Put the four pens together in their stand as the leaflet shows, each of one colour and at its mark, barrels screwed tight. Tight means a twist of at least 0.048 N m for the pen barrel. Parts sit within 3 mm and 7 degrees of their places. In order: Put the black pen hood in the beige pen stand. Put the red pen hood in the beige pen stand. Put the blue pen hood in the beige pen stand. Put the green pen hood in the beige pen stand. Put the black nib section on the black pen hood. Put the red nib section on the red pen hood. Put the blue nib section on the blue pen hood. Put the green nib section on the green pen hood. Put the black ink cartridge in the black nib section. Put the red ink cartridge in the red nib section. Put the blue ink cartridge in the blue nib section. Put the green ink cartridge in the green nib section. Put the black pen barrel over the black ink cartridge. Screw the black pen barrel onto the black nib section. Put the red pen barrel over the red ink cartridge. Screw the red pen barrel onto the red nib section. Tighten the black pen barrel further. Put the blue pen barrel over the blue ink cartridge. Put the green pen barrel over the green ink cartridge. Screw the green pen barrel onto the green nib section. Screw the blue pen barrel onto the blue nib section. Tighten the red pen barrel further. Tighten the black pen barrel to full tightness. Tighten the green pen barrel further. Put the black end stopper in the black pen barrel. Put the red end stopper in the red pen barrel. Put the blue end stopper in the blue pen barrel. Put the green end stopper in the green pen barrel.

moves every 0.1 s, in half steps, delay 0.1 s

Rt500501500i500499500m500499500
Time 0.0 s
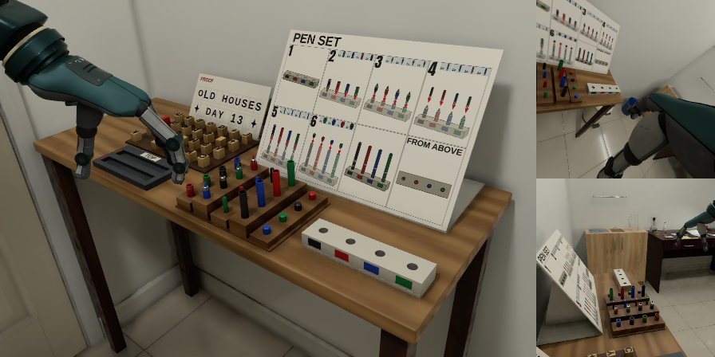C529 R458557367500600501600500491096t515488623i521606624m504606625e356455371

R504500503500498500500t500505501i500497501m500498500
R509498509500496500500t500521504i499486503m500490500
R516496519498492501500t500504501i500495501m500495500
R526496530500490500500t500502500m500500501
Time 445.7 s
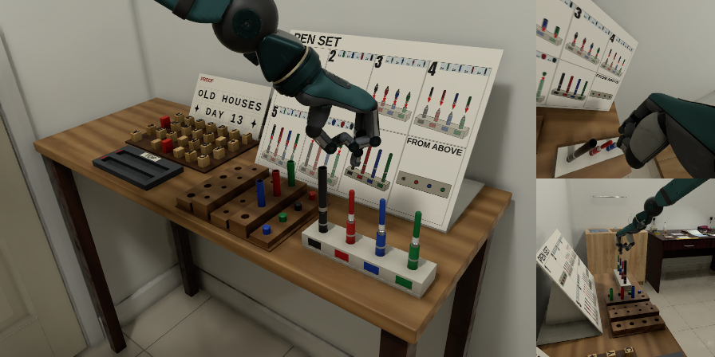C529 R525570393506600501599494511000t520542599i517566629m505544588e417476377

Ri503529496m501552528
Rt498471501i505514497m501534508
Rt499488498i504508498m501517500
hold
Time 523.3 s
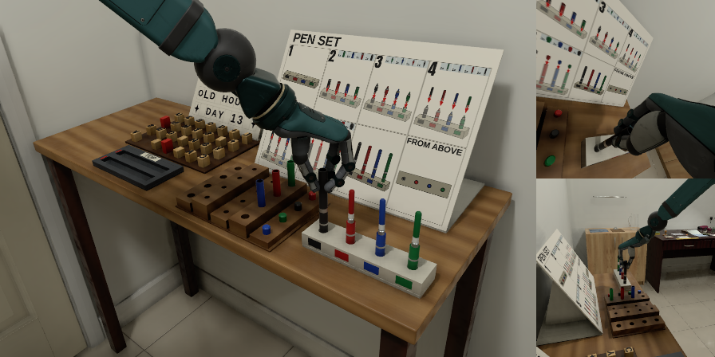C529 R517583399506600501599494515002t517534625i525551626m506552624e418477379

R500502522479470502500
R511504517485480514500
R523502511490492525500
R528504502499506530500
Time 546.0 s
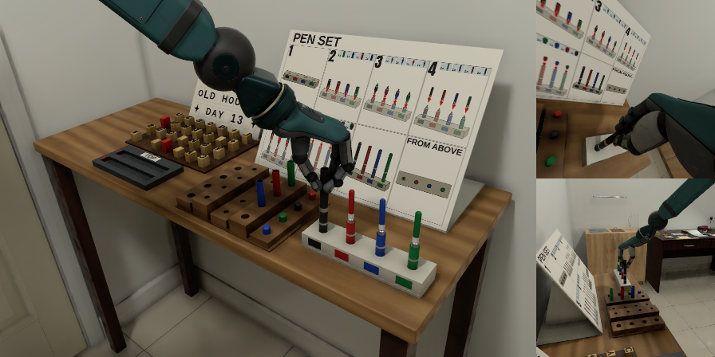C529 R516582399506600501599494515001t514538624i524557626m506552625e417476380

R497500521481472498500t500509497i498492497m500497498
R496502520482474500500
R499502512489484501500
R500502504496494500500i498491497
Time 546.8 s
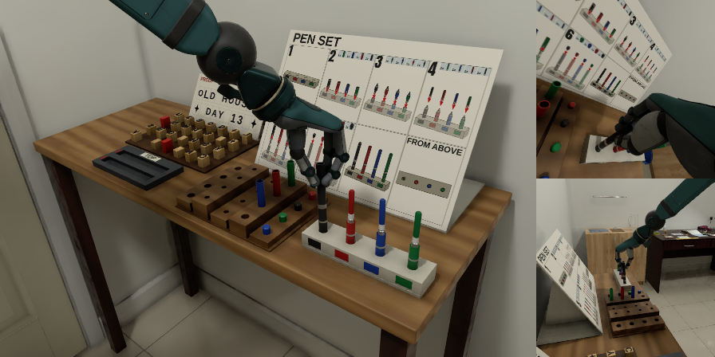C529 R516583402508599490594496533002t514538624i525556626m506553625e418477381

R512504505495494512500
R520510510491490522500
R529514508493496528500
R528514502498504528500t501512496
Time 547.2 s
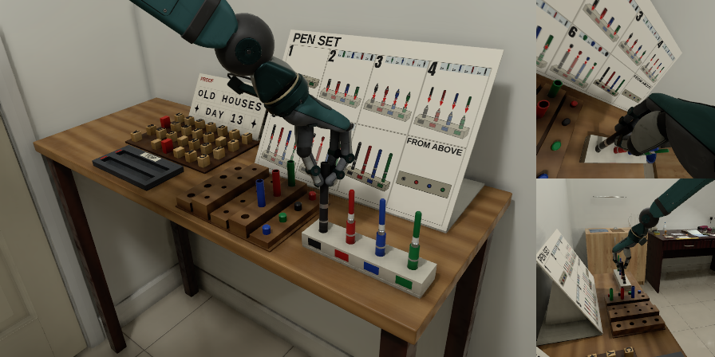C529 R518583403498599486593507536002t514537624i525555626m506551624e420480382

R526514494504516522500t501515495m500498500
R523514489509524518500t503518494
R520512486511528513500
R517512485510530511500t506520493
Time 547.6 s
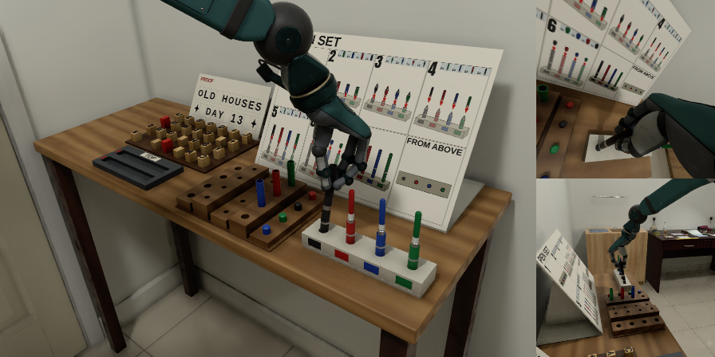C529 R522584401480598491595521523002t509533624i523551624m506549623e428488382

R513510485512530505500
R507508483513530498500t509520494i499498499
R500504482514530491500m500497498
R495504480514530489500i499497499
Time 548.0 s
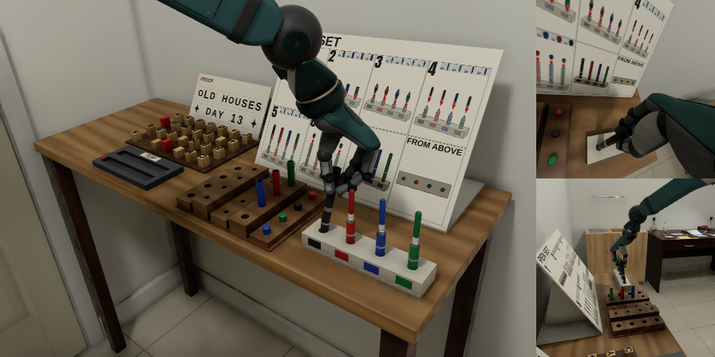C529 R522585399478598502597521507000t510536624i523552624m506549623e428488381

R490502480514528489500t504513495i499495498m499495497
R484498481513526489500t502509497i499496499m499495498
R489498487510516493500t502511496i499495498m499494497
R504502505496494502500
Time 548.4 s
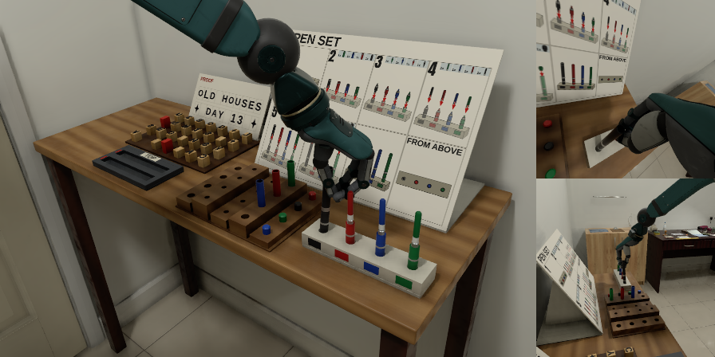C529 R521585396487598515598514490000t514543622i523550624m506551624e425483378

R509502509494488505500
hold
hold
R499498498
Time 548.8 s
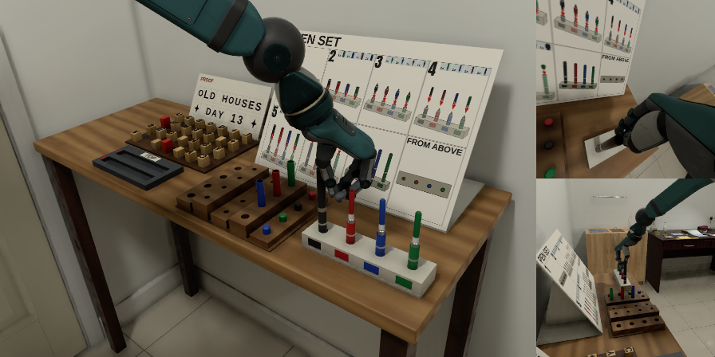C529 R522585396485598512599516494000t514544622i523549624m506551624e425484379

hold
R500500500
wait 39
R499498498
R499494498
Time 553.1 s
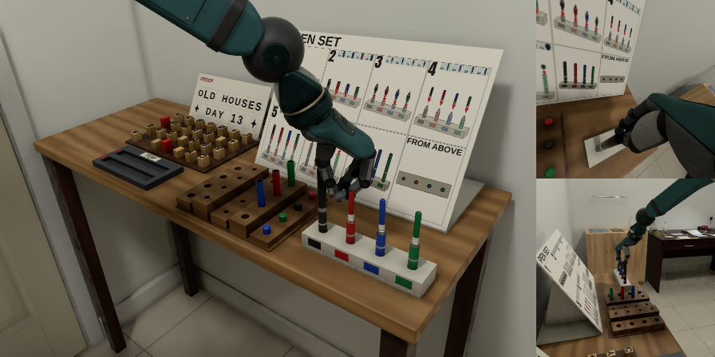C529 R522585396485598512599516494000t514544622i523549624m506551624e425484379

R498484496
R501476497
R501468497
R502464499
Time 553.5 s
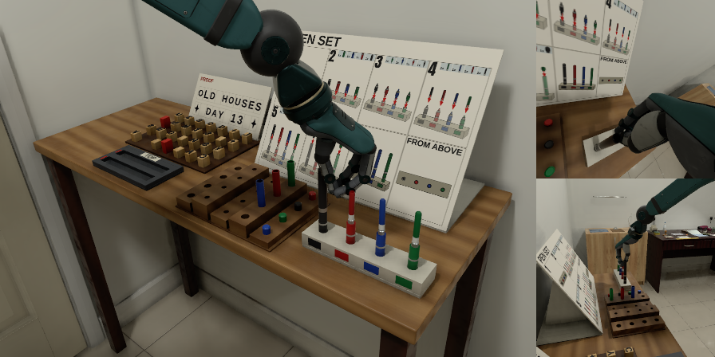C529 R521582396485598512599516494000t514544622i523549624m506551624e424483378

R503462501
R499466503
R494478505497494495500t502504498i500501500m500500499
R488490508494488487500t501491501i502512501m500510501
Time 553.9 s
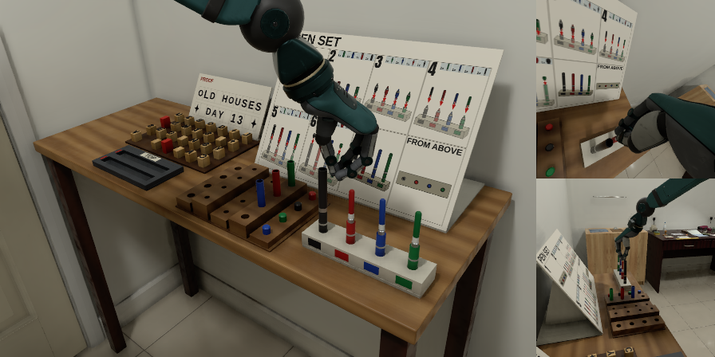C529 R522575396485598512599516494000t514544622i523549624m506551624e422480378

R486494509495484485500t501482502i501518502m500515501
R486496509492484484500t500482502i501514501m500515501
R484496508493484486500i500509500
R482498509493484486500
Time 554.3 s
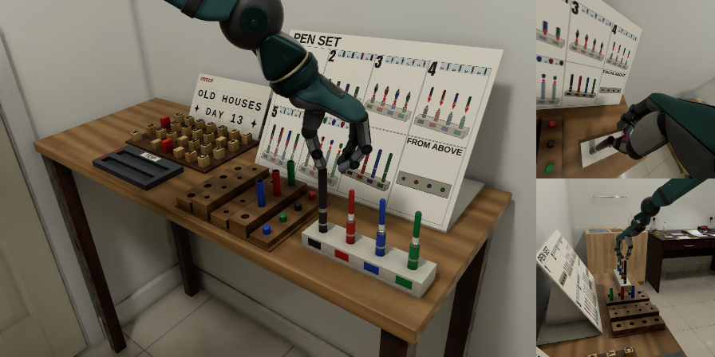C529 R520573397494600507600506503021t515529624i524565626m506565625e418477379

R483496511492484484500
R485498510493486486500m500501500
R490498507496492491500
hold
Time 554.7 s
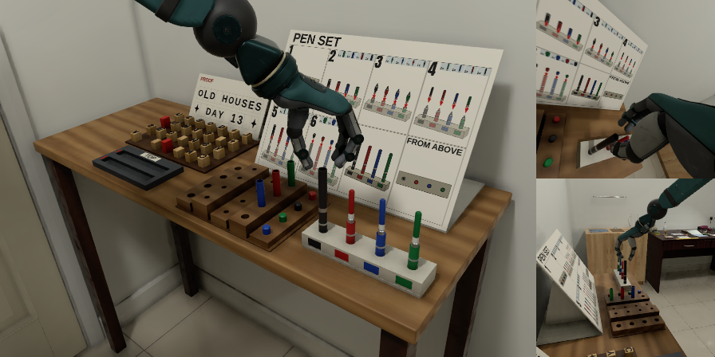C529 R517573399505600502599495514029t515525624i524569625m506569625e413473379

hold
R500500500
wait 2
R502506499t500503500m500499500
R504514498t501509499i499497500m500496499
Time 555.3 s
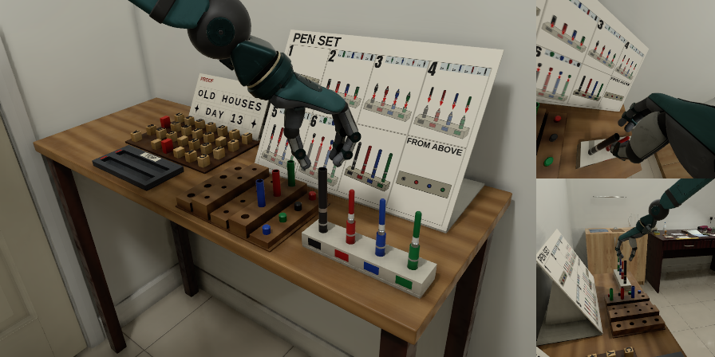C529 R516573399506600501599494515029t515525624i524569625m506569625e413473379

R502524499t500503500i499499500m500499500
R500528500t501509498i499495499m500495499
R500526500t500501500i500499500m500499500
R500522500t500497501m500500501
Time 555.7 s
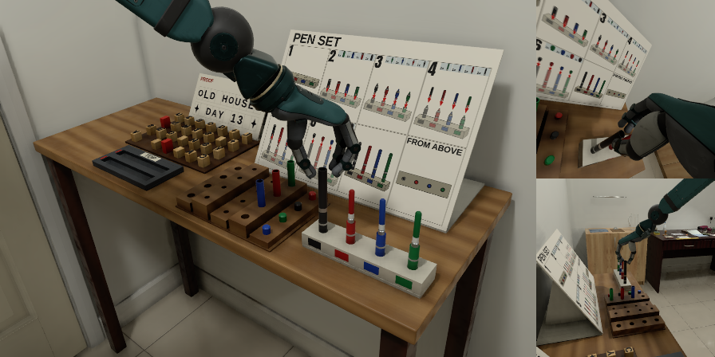C529 R516578399506600501599494515018t516532623i523565625m506566624e415474379

R500518500m500501501
R500512500
hold
Rt500499500
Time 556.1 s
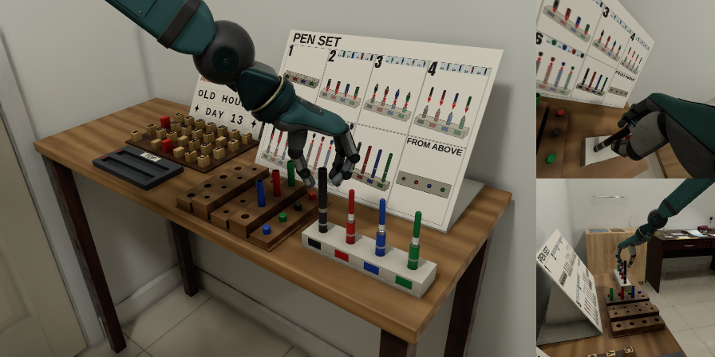C529 R517581399506600501599494515023t515528625i523566625m506566625e417476380

Rt500506500i500496501m500495500
hold
Ri500495500m500495500
Rt500505500i500493500m500495500
Rt500505500i500493500m500495500
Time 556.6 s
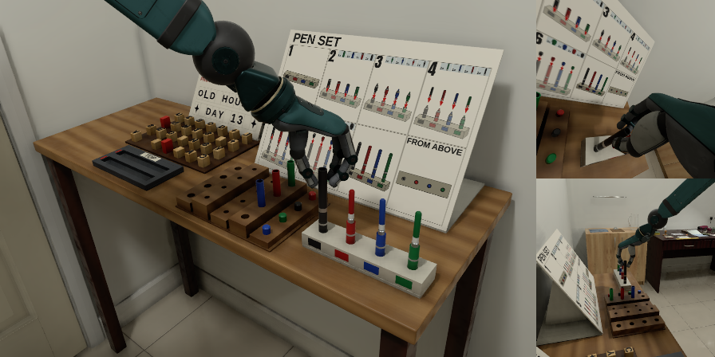C529 R516581399506600501599494515013t515533625i523562626m506561625e417476380

Rt500505500i500494500m500495500
Rt500500499i500498499m500494499
Rt500505498i500496498m500498499
Rt501513495i499493497m500496497
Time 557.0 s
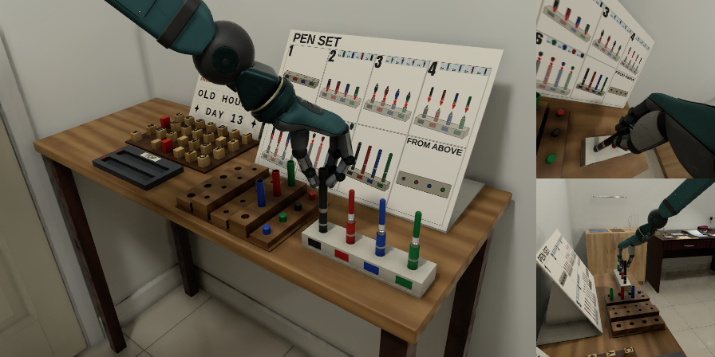C529 R516581399506600501599494515006t515535625i524557626m506556626e417476380

Rt501518494i498492497m500495497
Rt502516495
hold
Rt502514495m499494497
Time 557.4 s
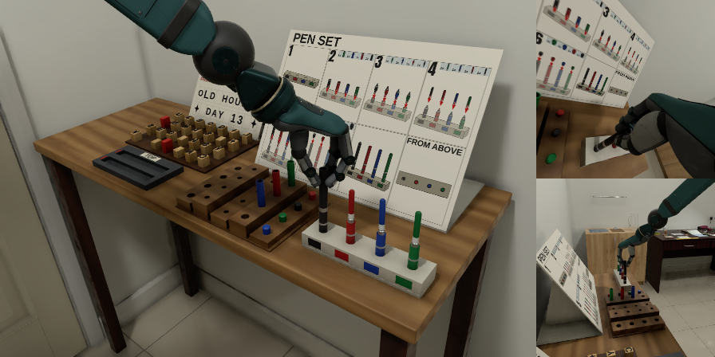C529 R516581399506600501599494515003t515538624i524556625m507556625e417476380

hold
hold
hold
R499500507493490499500
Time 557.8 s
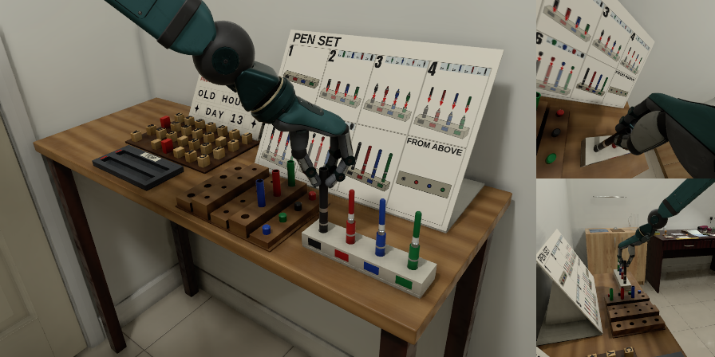C529 R516581399506600501599494515003t515538624i524556625m506556625e417476380

R499500516486480498500
R498502519484476499500
R497502517484478499500
R498502510489486501500
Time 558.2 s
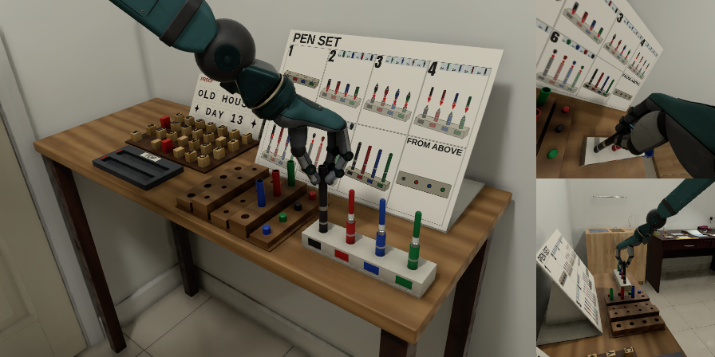C529 R516581401507600494596495527003t515538624i524556625m506556625e417476381

R500500504496494500500
hold
hold
R512502505495496513500
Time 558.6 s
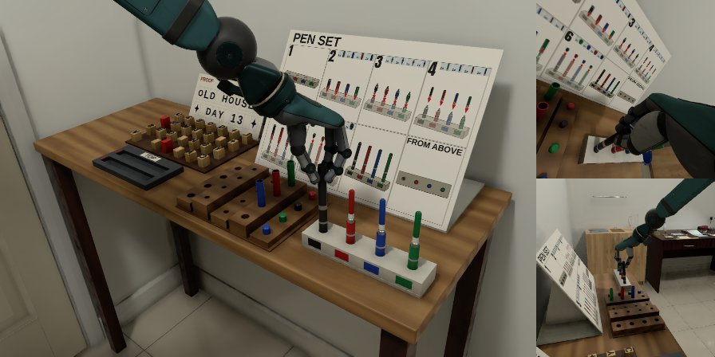C529 R516581402508599490594496533003t515538624i524556625m506556625e417476381

R524504508493494526500
R532506507495500531500
R531504500501510529500t503515495i498492497m500494497
R530504492505518524500t503518493i499492497
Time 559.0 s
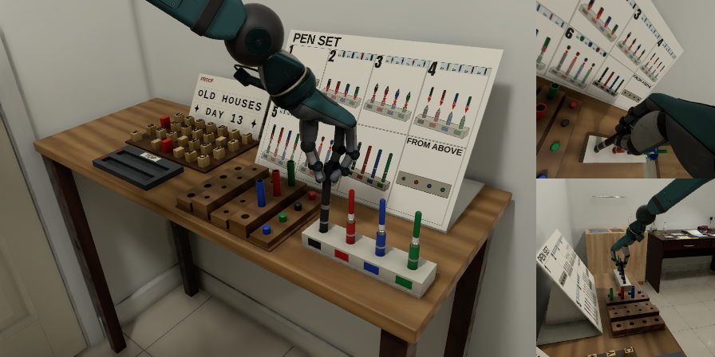C529 R519581403494599486593511535003t515537624i524555625m506555624e422482383

R525504488509526518500t504521492m500494497
R519504484510530511500t504522492i498492497
R515502481512532505500i498494498
R512502479512532503500
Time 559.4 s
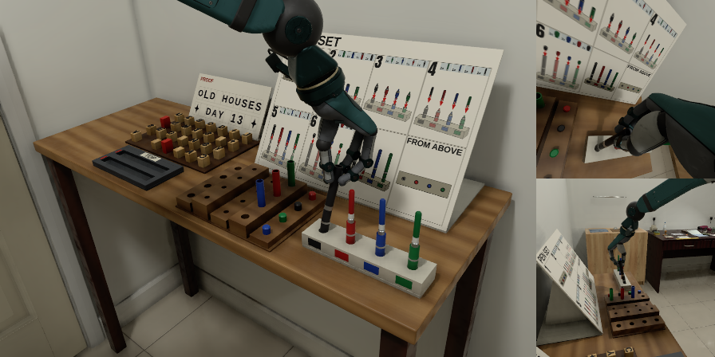C529 R522582401478597493595523520003t514535625i524552624m506554624e428488382

R509502478511530499500
R507502483508520498500
Rm500497499
hold
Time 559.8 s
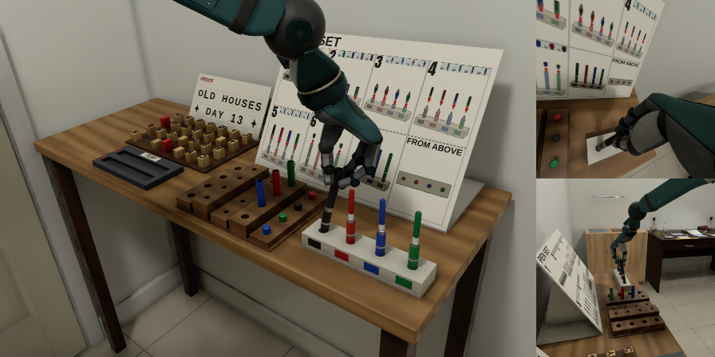C529 R523582399476597505597524503004t515534625i524553625m506553623e428488380

hold
hold
hold
hold
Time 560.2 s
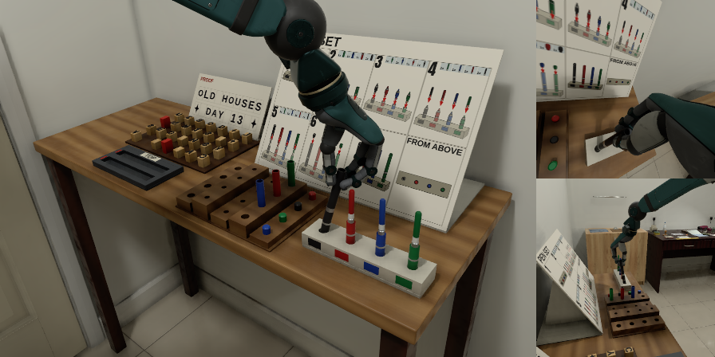C529 R523582399476597505597524503003t516535625i524554625m507554624e428488380

hold
hold
Rt503523491i498491497m499495498
hold
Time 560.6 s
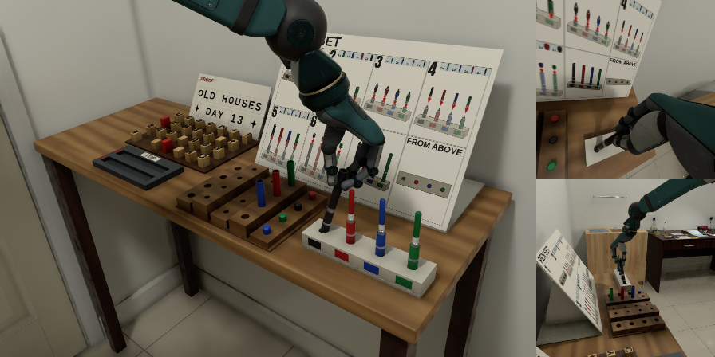C529 R524582398476597505597523503003t516536625i524554625m507554624e428488380

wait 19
Ri497490496m500496498
hold
hold
hold
hold
R495502489505512493500
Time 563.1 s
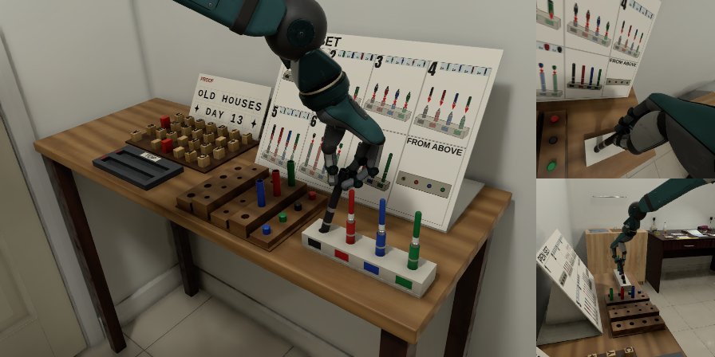C529 R524582398477597505597523503003t516537625i525554626m506554624e428488380

R489502481511522486500
R489502483510518488500
R495504489505508496500
hold
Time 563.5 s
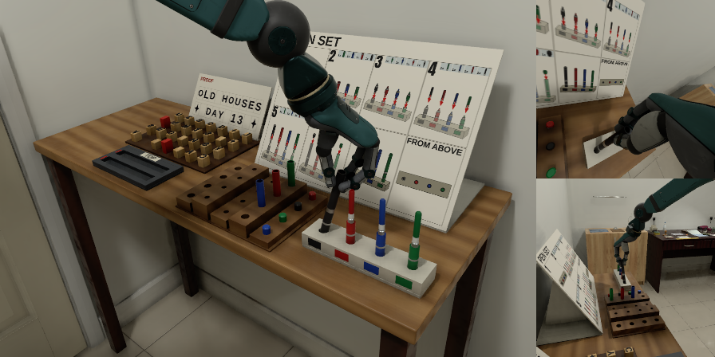C529 R522581397484598512598517493002t515538624i525555626m506555625e425484379

R502504495
hold
hold
hold
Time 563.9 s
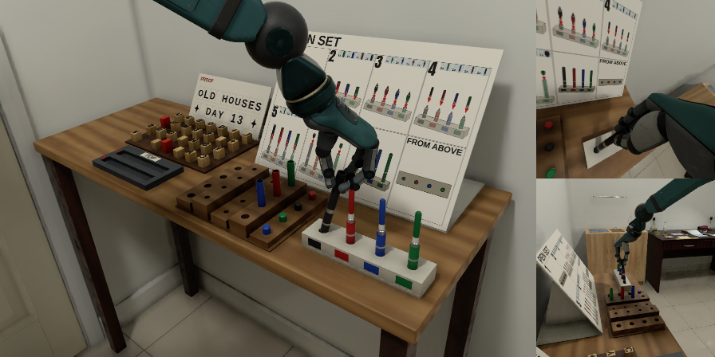C529 R522581396484598512598517493002t515538624i525555626m506555625e425484379

hold
hold
Ri496489495
hold
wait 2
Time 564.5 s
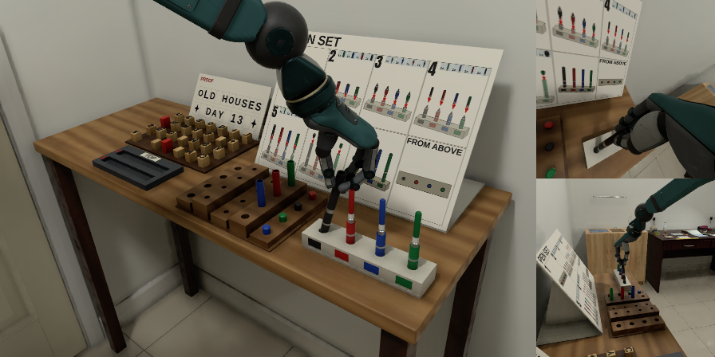C529 R522581396484598512598517493003t515537624i524555626m506555625e425484379

hold
hold
hold
hold
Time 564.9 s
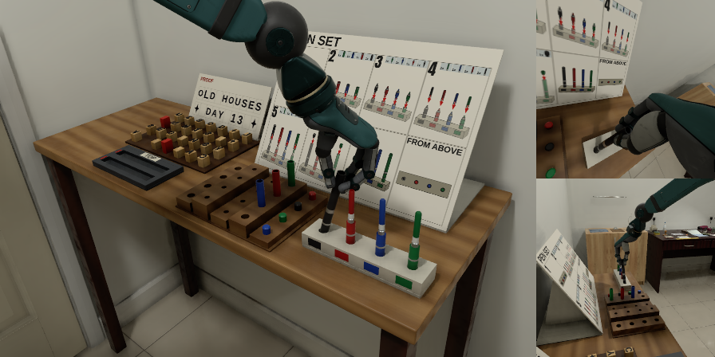C529 R522581396484598512598517493003t515537624i523555626m506555625e425484379

hold
hold
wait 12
R492504488506514495500
R484504481513524489500
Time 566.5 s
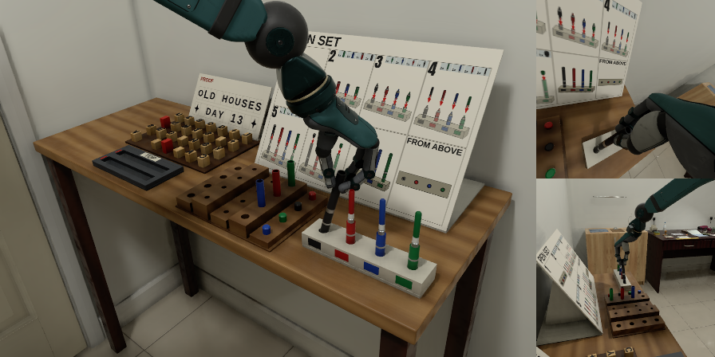C529 R522581396484598512598517493003t515537624i523555626m506555625e425484379

R487504482509518491500
hold
hold
R500504496501502502500
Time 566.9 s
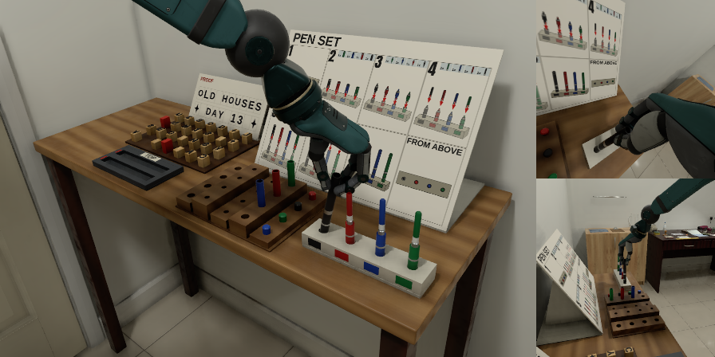C529 R520581395491598519598513484003t515538624i523555626m506556625e422480377

hold
hold
hold
hold
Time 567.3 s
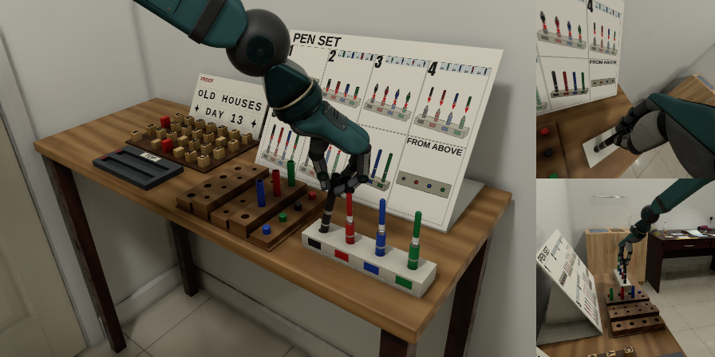C529 R520581394490598520598513483003t515538624i523555626m506556625e422480377

hold
hold
hold
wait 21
R491504500497492488500
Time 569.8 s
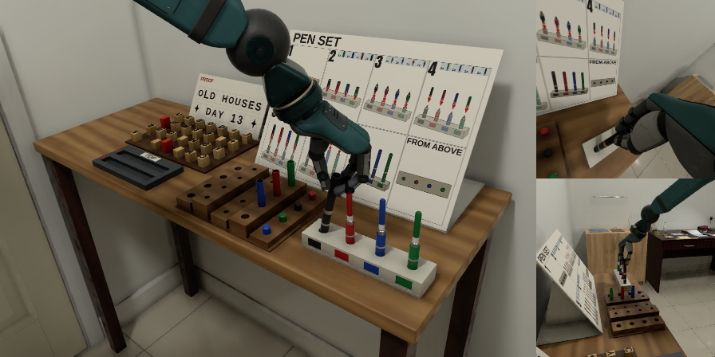C529 R520581394490598520598513483003t515538624i523555626m506556625e422480377

R483500506492484479500
R479498512489478477500
R483500515488476479500
R488500517484474486500
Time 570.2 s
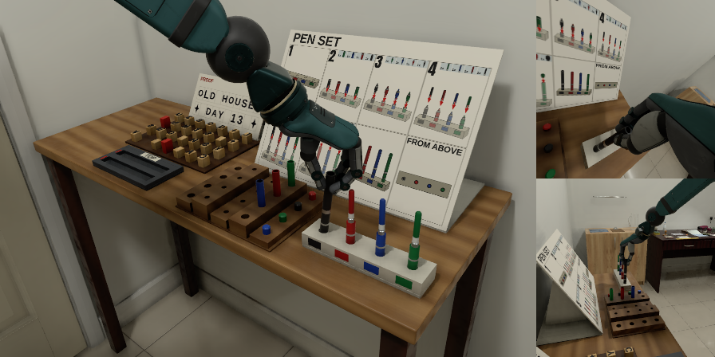C529 R518581395500599515600502492003t515538624i523556626m506556625e418477378

R492498520482472491500
R495498522480470496500
R498500523479472499500
R503502521482474504500
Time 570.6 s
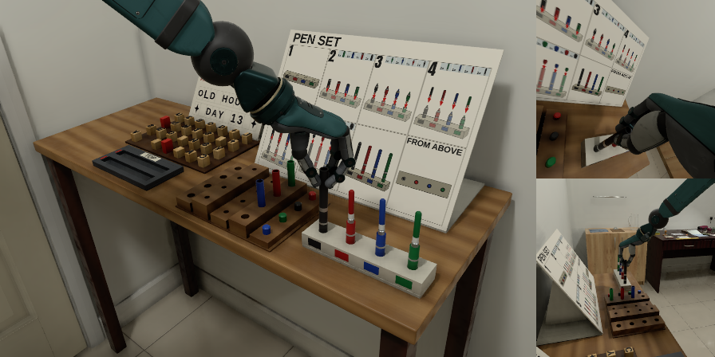C529 R516581399505600501599494515003t515538624i523556626m506556625e417476380

R509502518485478510500
R521504512490488520500
R532506507496500529500
R537510502500508531500
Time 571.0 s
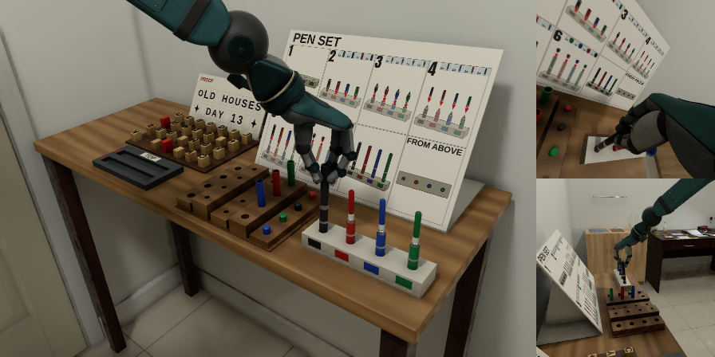C529 R518581402499600492596503527003t515538624i523556626m506556625e420479381

R534514497501512529500
R523512498501510520500t505522491i498490496m500495498
hold
Ri499494498m500499500
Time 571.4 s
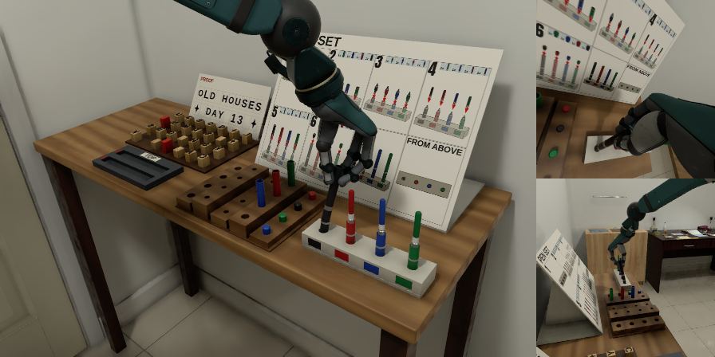C529 R523582401478597492595523521004t514534625i523552624m506553624e428489382

Rt503524491i499493497m499495497
hold
hold
hold
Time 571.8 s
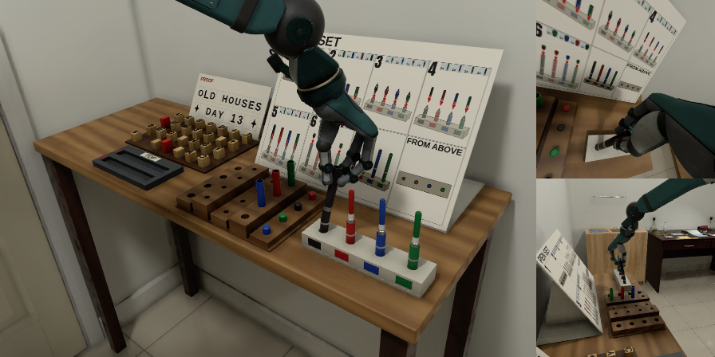C529 R522582401477597492595524521003t513532625i523550623m505551623e428489382

hold
hold
R505506502502500495500
R501506502502500490500
hold
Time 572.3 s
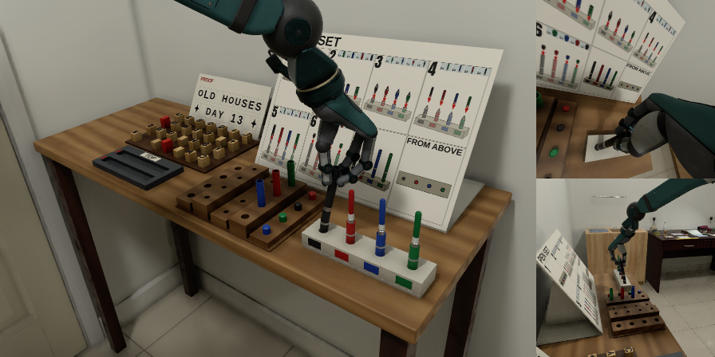C529 R522582401479598493595522521003t513532625i523549623m505551623e428488382

hold
hold
hold
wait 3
R502506504502500495500
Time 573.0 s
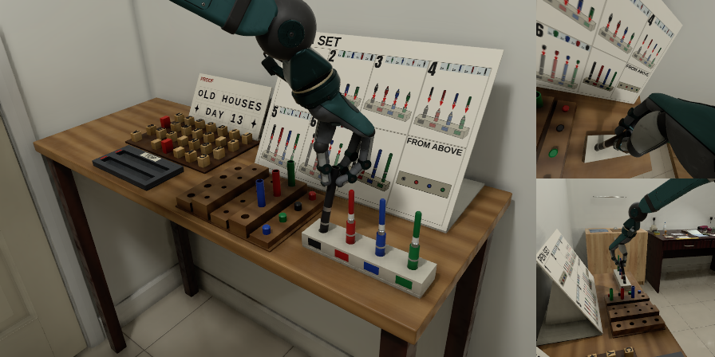C529 R522582401481598493596520521003t513532625i523549623m505551623e427486382

R499506503501500493500
R499504503501500493500
R502506504502500495500
R502506504
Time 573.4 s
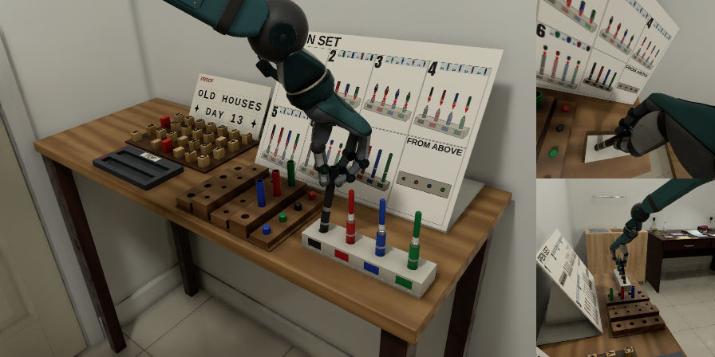C529 R521582401485599494596516522003t513533625i523550624m505552623e425484382

R502506504501500497500
hold
Rt504523492m500494497
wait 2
R504506500502506499500
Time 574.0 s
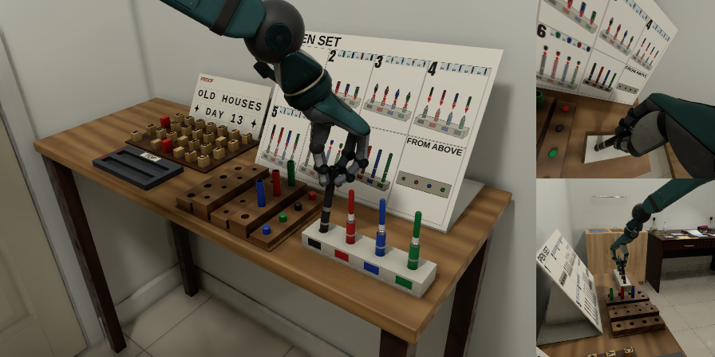C529 R521582401486599494596515522003t513533625i523550624m505552623e425484381

R505506497504510500500
R505506496506512499500
R505506496506512499500
R504506494504512500500
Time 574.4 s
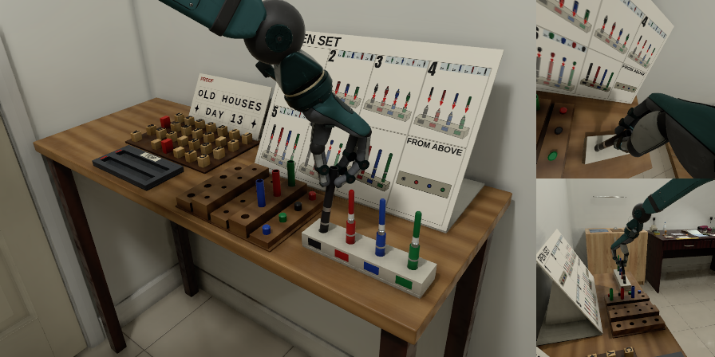C529 R521582400485599497597515517003t513533625i523550624m505552623e425484381

R505506493504510500500
R505506493504512500500
R505506493504512500500
R505506493
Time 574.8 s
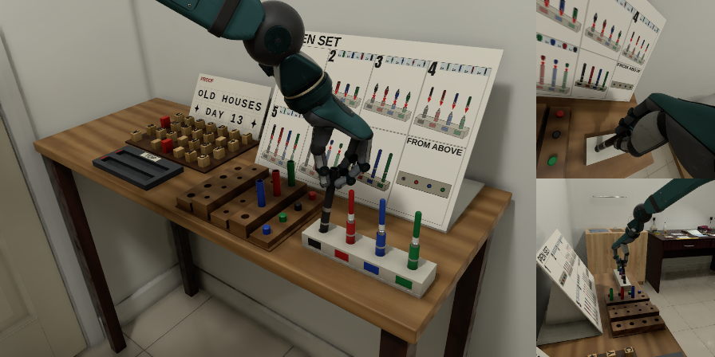C529 R521582399485599501598515510003t513533625i523550624m505552623e425484380

hold
hold
hold
hold
